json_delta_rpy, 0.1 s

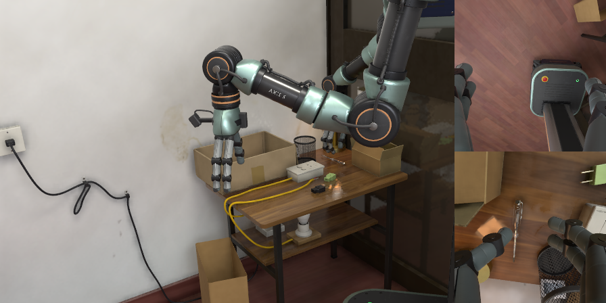R 295 -584 75, 0 0 -100, 52 86 0, 41, tips 0 -30 146, 12 28 147, -12 28 147. L 433 237 326, 0 0 -100, 0 -100 0, 126, tips 0 75 145, 12 -74 147, -12 -74 147. Camera 101 1259 781, 29 -89 -36, -96 -28 -8

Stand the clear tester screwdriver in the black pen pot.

{"right": {"position": {"x": -0.2, "y": 0.0, "z": -4.7}, "grip": 0.33}, "left": {"position": {"x": 0.0, "y": -0.1, "z": -4.3}}}
